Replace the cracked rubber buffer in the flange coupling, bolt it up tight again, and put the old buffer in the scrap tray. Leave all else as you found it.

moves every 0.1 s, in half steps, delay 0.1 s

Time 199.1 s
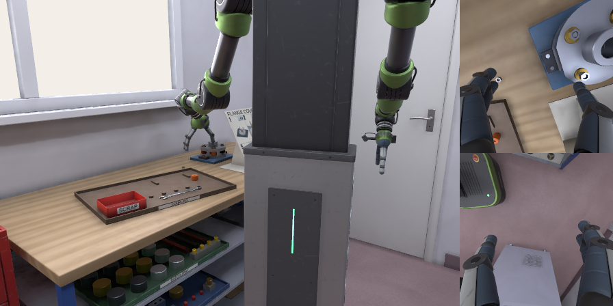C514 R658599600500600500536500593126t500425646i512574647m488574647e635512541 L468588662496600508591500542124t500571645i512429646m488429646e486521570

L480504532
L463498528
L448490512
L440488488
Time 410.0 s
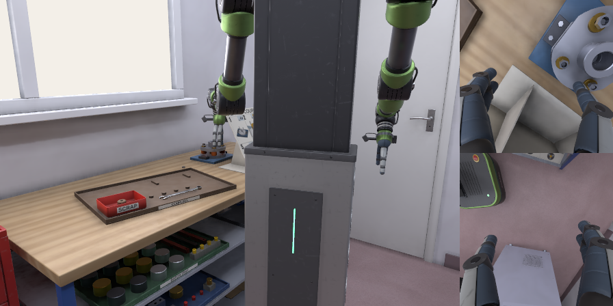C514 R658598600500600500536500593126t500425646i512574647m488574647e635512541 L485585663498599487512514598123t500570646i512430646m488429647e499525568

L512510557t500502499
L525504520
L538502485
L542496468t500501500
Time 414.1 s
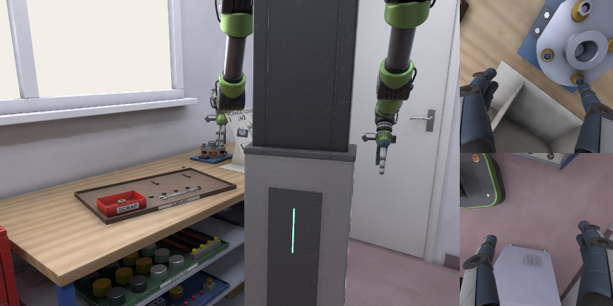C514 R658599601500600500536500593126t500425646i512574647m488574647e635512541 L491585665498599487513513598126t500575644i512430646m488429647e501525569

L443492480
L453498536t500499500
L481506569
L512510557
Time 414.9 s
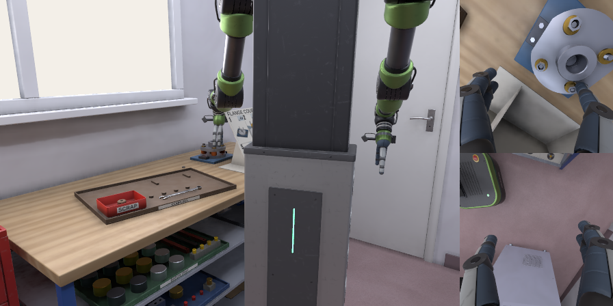C514 R657599601500600500536500593126t500425646i512574647m488574647e635512541 L489586670498599487512514598126t500577643i512430646m488429647e500522573

L515490437t500494503
L473490447t500492504
L443492480t500494502
L452498534t500499500
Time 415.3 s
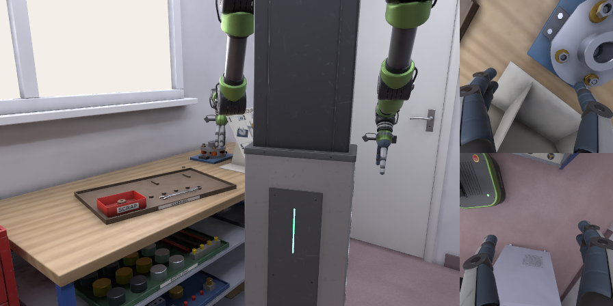C514 R658599600500600500536500593126t500425646i512574647m488574647e635512541 L487585662498599487512513598124t500571646i512430646m488429647e500526566

L481506569
L512508557
L527506521t500502499
L538502485
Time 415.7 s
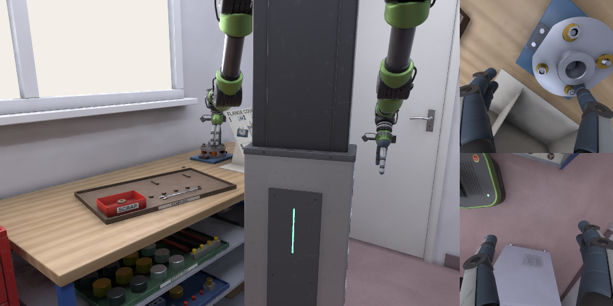C514 R657599601500600499536501593126t500425646i512574647m488574647e635512541 L486586671498599486512514598125t500572645i512430646m488429647e499520576

L541496470
L533492450
L513492436t500494503
L473492447t500492504
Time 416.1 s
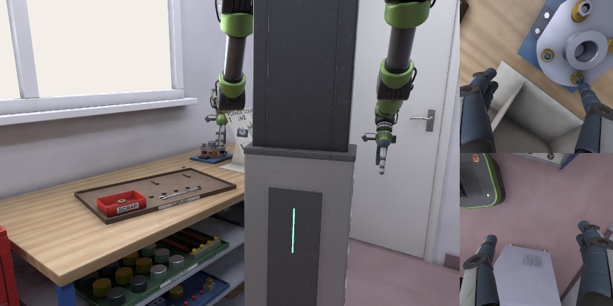C514 R658599601500600500536500593126t500425646i512574647m488574647e635512541 L491585663498599487512513598126t500573645i512430646m488429647e501525569

L445492481
L453498536t500499500
L481506569t500501499
L512508557
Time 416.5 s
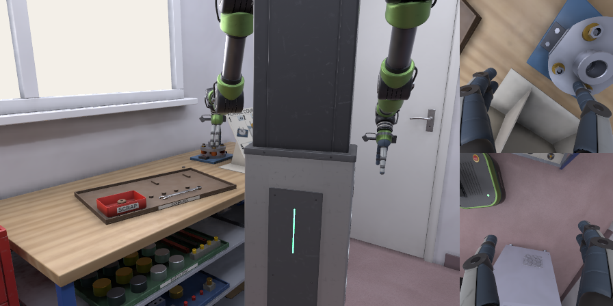C514 R657598601500600500536500593126t500425646i512574647m488574647e635512541 L484585667498599486513514598123t500570646i512430646m488429647e498522572

L526504518t500502499
L538502485
L541496470
L534494451
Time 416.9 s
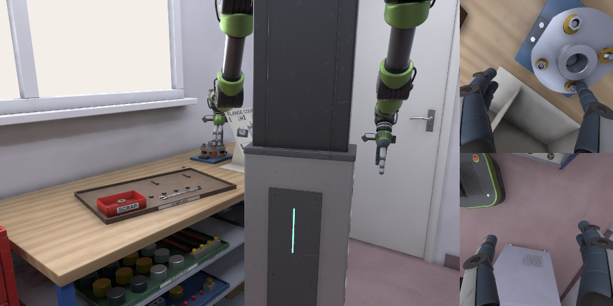C514 R657599601500600500536500593126t500425646i512574647m488574647e635512541 L489586670498599487512514598126t500577643i512430646m488429647e500522573

L515492437t500494503
L473492447t500492503
L445492481
L452498534t500499500
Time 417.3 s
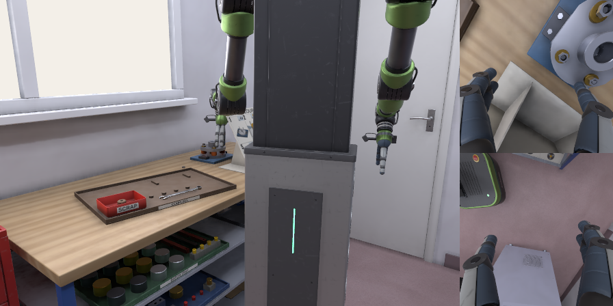C514 R658599600500600500536500593126t500425646i512574647m488574647e635512541 L487585662498599487512513598124t500570646i512430646m488429647e500526566

L481506569t500501500
L512508557t500502500
L525504520
L538502485
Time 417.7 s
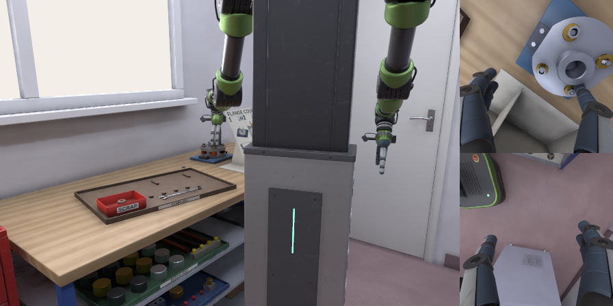C514 R657599601500600499536500593126t500425646i512574647m488574647e635512541 L486586671498599486513514598125t500572646i512430646m488429647e499520576

L541496470
L533494450
L513492436t500493502
L473492447t500492503
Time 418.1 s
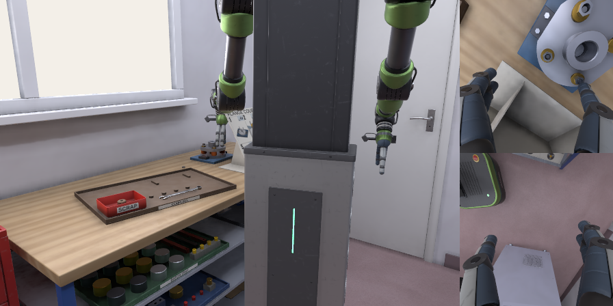C514 R658599601500600500536500593126t500425646i512574647m488574647e635512541 L491585665498599487513513598126t500575645i512430646m488429647e501525569

L445492481
L453498536t500499500
L481506569t500501499
L512508557
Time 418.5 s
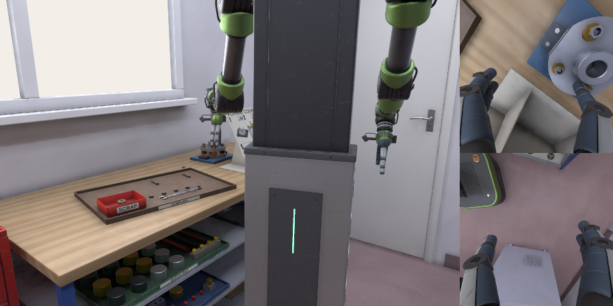C514 R657598601500600500536500593126t500425646i512574647m488574647e635512541 L484585667498599486513514598123t500570646i512430646m488429647e498522572

L525504520
L538502485t500501500
L542496468
L536494449
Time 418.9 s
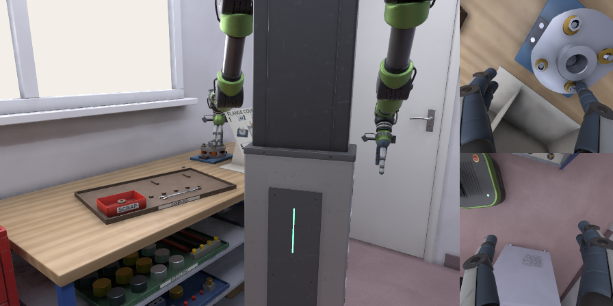C514 R657599601500600500536500593126t500425646i512574647m488574647e635512541 L489586670498599487512514598126t500577643i512430646m488429647e500522573

L517490434t500494503
L490488437t500493503
L472484456
L473486479t500499500
